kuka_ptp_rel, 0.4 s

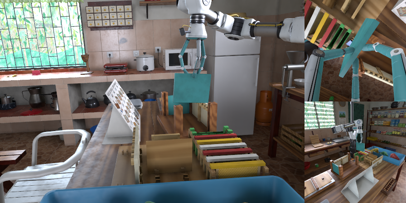R joints 96 50 -76 97 -87 104 -58, 521 -206 349, 7 1 -100, 25 -97 0, 20, tips 0 -8 200, 18 11 200, -17 11 200. Torso joints 418. Base. Camera 571 755 496, 13 -96 -26, -99 -12 -4

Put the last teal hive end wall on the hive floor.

PTP_REL {A1 -1.36, A2 10.93, A3 1.93, A4 1.70, A5 -0.14, A6 -0.23, A7 -10.59}
GRIP(18.9)
